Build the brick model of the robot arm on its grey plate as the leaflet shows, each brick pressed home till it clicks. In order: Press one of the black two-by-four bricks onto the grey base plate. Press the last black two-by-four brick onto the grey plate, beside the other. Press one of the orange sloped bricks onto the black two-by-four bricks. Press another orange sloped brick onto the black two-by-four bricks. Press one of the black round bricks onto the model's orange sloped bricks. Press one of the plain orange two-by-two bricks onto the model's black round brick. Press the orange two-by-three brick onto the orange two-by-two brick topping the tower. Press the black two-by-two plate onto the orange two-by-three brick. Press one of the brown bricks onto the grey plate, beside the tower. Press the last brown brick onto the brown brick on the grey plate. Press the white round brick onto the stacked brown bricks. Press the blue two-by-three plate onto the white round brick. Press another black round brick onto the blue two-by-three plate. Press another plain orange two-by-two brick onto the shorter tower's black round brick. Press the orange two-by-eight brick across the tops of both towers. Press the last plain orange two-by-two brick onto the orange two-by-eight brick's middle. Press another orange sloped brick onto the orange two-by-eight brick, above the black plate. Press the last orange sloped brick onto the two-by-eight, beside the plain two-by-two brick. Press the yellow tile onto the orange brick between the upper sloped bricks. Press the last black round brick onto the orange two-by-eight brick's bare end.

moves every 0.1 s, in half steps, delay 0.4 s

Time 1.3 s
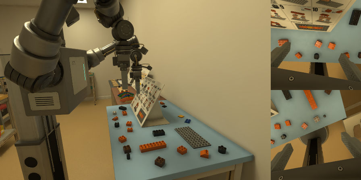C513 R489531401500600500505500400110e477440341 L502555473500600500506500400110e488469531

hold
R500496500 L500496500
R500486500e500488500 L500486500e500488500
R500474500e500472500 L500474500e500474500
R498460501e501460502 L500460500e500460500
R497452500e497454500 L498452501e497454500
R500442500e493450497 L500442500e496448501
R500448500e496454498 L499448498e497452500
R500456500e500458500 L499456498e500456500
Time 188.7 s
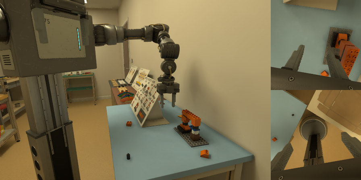C513 R455491352500600500447500415110e411400310 L539571439501600500600499509052e539468490

L398542550500518500500
L403542554501516502500
L406542557501516502500
L416540555498514501500e474572533
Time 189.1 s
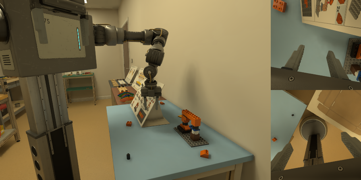C513 R455491352500600500447500415110e411400310 L518577447500600500600500496052e539475494

L434534545498510501500e473564534
L454524532500506500500e482544523
L471516521
L484510512500502500500
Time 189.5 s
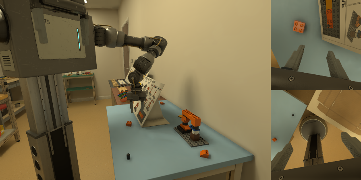C513 R455491352500600500447500415110e411400310 L498586458500600501599500484052e536488497

L490506507
hold
hold
hold
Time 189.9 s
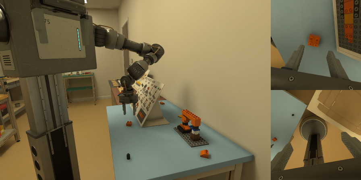C513 R455491353500600500447500415110e411400310 L487591465500600500598500479052e532498501

hold
hold
L500524497
L500548497500498500500
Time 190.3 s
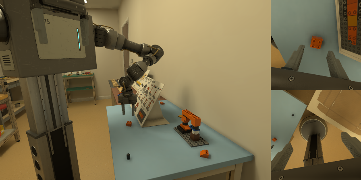C513 R455491352500600500447500415110e411400310 L486592466500600500598500478052e532499503

L500562500
L502560499500498500500
L502546499
L500532497
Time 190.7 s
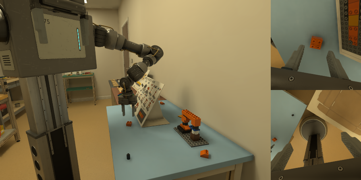C513 R455491352500600500447500415110e411400310 L486593466500600500598500478052e531500503

L499516498
L500508500
L500502500
hold
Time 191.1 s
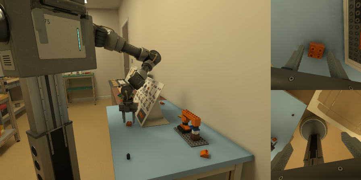C513 R455491352500600500447500415110e411400310 L486606465500600500598500480052e528507505

hold
L500500500500500500468
hold
hold
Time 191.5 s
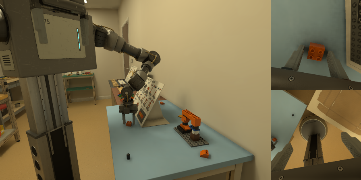C513 R455491352500600500447500415110e411400310 L486608465500600500598500480052e527508506

hold
hold
hold
hold
hold
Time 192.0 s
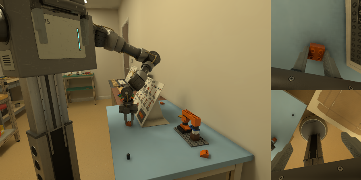C513 R455491352500600500447500415110e411400310 L486608465500600500598500480031e527508506

L500486500
L502470499
L511454492500498500500
L524446483500496500500
L553444465500494500500e531444468
L577448450500490500500
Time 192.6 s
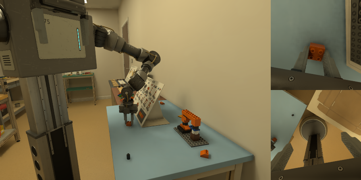C513 R455491352500600500447500415110e411400310 L486607465500600500598500480031e527508506

L591448438500488500500
L591448435501486502500
L589450435502484499500
L590450434502484499500
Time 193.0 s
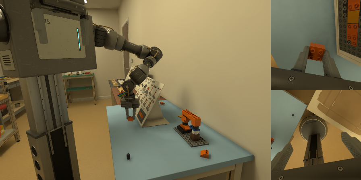C513 R455491352500600500447500415110e411400310 L491597462500600499598500482031e531500503

L590452436500484500500e516448464
L595452437500484500500
L598456445499482498500
L602458454499482498500
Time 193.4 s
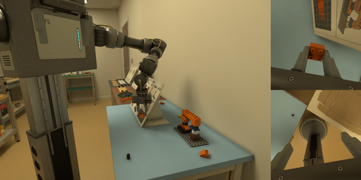C513 R455491352500600500447500415110e411400310 L510586449500600500600500492031e536488497

L607462468500484500500
L613464476502486499500
L616468487502486499500
L614470495499486498500
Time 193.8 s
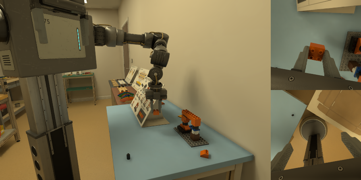C513 R455491352500600500447500415110e411400310 L529577437500600500600500503031e539479490

L600474503499488498500
L579480505500492497500
L552488505500496497500
L532494504
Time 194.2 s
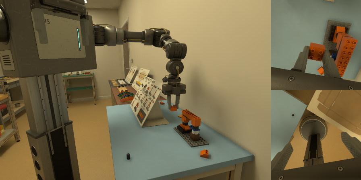C513 R455491352500600500447500415110e411400310 L551570432499600500599501514031e540474485

L514498502500498500500
L506498501
L500500500500500500500
hold
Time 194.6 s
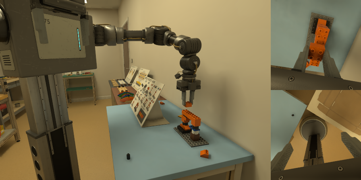C513 R455491352500600500447500415110e411400310 L568565433500600500598500521031e540472481

hold
L500514500
L500528500
L500538500501502502500
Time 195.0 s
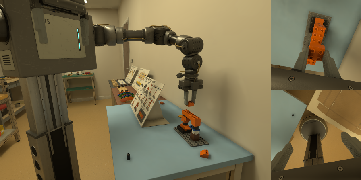C513 R455491352500600500447500415110e411400310 L570565433500600500598500521031e541472480

L500536500
L500528500500500500500
L498520501
L500510500
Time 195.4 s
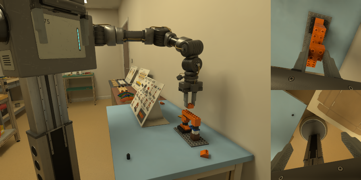C513 R455491352500600500447500415110e411400310 L570569433500600500598500521031e541473480

L498508501
L500508500
L500512500
L500514500
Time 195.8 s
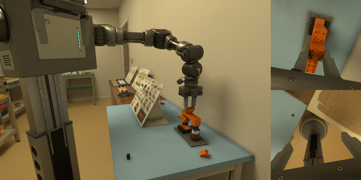C513 R455491352500600500447500415110e411400310 L570574433499600500598501521031e540477478

L500518500
L500518500
L500514500
L500510500
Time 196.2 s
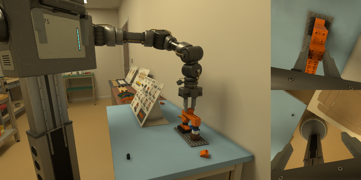C513 R455491352500600500447500415110e411400310 L570575433500600500598500521031e540478478

L500506500
L500504500
L500502500
hold
hold
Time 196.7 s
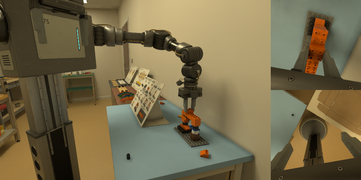C513 R455491352500600500447500415110e411400310 L570576433500600500598500521031e540478478

L500502500500500500513
hold
hold
hold
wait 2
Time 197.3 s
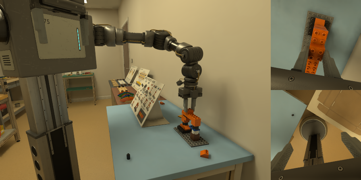C513 R455491352500600500447500415110e411400310 L570576433500600500598500521031e540478478

L500490500e502490499
L500478500e503480500
L500458497
L499440496500496500500
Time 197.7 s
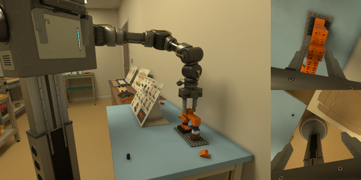C513 R455491352500600500447500415110e411400310 L570576433500600500598500521044e540478478

L501442470497484500508
L502464430493466497500
L504496399489450495500
L506524388488440494500
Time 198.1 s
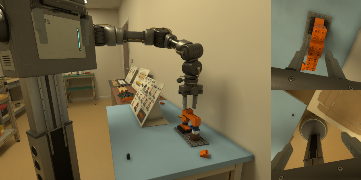C513 R455491352500600500447500415110e411400310 L570572433500600500598500521044e541475478

L507546392488436494500
L508556397489436491500
L508564404489436488500
L506568408489438488500
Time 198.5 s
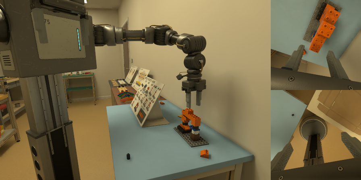C513 R455491352500600500447500415110e411400310 L571565419503600495589500545052e541472473

L504572423492448489500
L503568446496462491500
L503558473498478494500
L501542492
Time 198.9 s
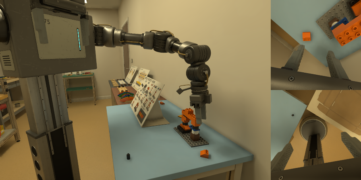C513 R455491352500600500447500415110e411400310 L573576398512599491561500579052e538483456

L502526499
L501514502
L500506500
hold
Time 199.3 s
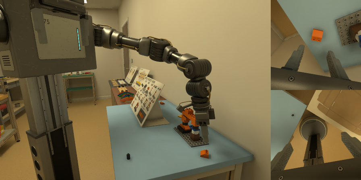C513 R455491352500600500447500415110e411400310 L573589388518598492540500591052e532494442

hold
hold
hold
hold
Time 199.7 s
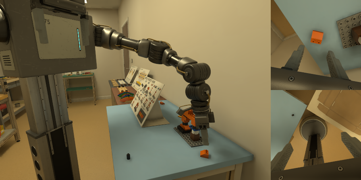C513 R455491352500600500447500415110e411400310 L573592389519598492541500591052e530496440

L500500500
L500512500
L500536500
L500554500
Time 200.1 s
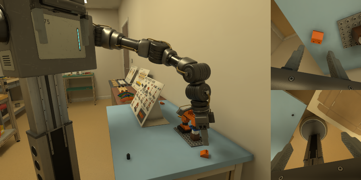C513 R455491352500600500447500415110e411400310 L573592389519598492541500591052e530496441

L499562498
L500554500
L498540501
L500522500
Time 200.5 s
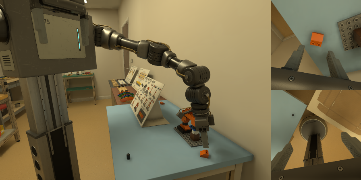C513 R455491352500600500447500415110e411400310 L573595389519598492541500591052e529498439

L500512500
L500508500
hold
hold
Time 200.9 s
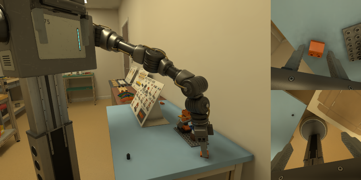C513 R455491352500600500447500415110e411400310 L573606389519598492541500591052e523506433

hold
L500498500500500500468
hold
hold
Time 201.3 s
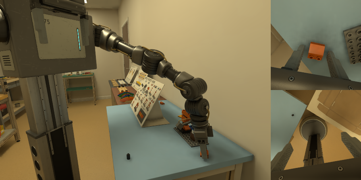C513 R455491352500600500447500415110e411400310 L573607389519598492541500591052e521508431

hold
hold
hold
hold
hold
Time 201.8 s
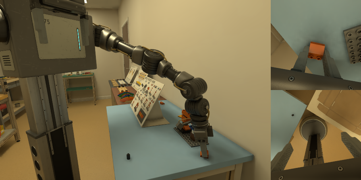C513 R455491352500600500447500415110e411400310 L573607389519598492541500591031e521508431

L500486500
L500468500
L501444502500504500500
L500428503500510500500
L501404509500520500500
L499390520500532500500
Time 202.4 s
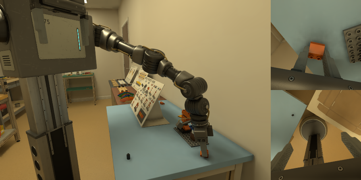C513 R455491352500600500447500415110e411400310 L573607389519598492541500591031e522507432

L497388541500542503500
L492400562500546503500
L487416582500550503500e532428614
L481430594501552502500
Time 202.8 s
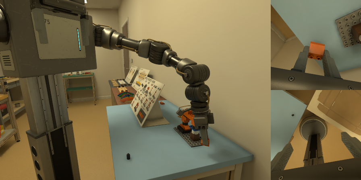C513 R455491352500600500447500415110e411400310 L573593389519598490547500588031e531497442

L475446606501552502500
L474458609501550502500
L481472614500548503500
L489488616500546503500
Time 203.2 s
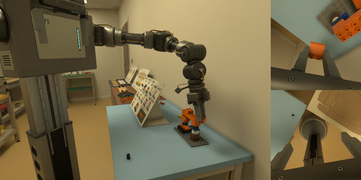C513 R455491352500600500447500415110e411400310 L572570402515598484575500567031e539482463

L500504603501536502500
L506510581500526500500
L508512553500516500500
L506510533500510500500
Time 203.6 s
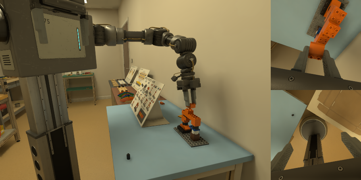C513 R455491352500600500447500415110e411400310 L567563424508598481593500538031e540473487

L503504515
hold
hold
hold
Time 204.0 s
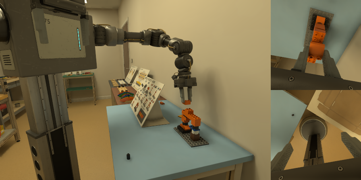C513 R455491353500600500447500415110e411400310 L568564440505598479598500521031e537473502

hold
L500514500501500502500
L500528503
L498538504
L498536501502498499500
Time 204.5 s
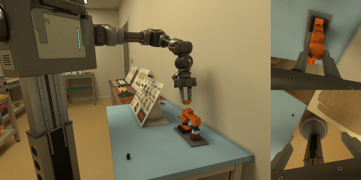C513 R455491352500600500447500415110e411400310 L568565441504598479598500520031e536473503

L500526500
L499518498
L500508497
L499504496
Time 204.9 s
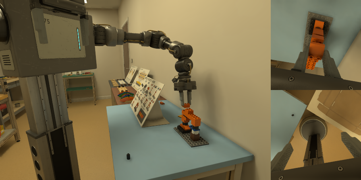C513 R455491352500600500447500415110e411400310 L568570441504598480598501520031e536475502

L500504497
L500506497
L500508500
L500510500
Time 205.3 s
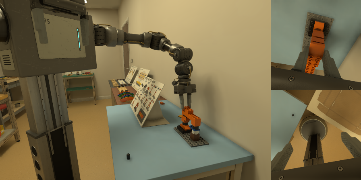C513 R455491352500600500447500415110e411400310 L568574441504598481598500521031e537478501

L500516500
L498518501
L500518500
hold
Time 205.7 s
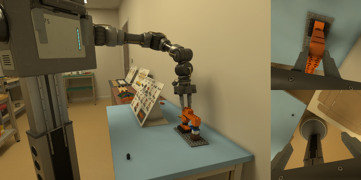C513 R455491352500600500447500415110e411400310 L568574440504598480598500521031e537478500

L501510502
L501506502
L501504502
L500502500
hold
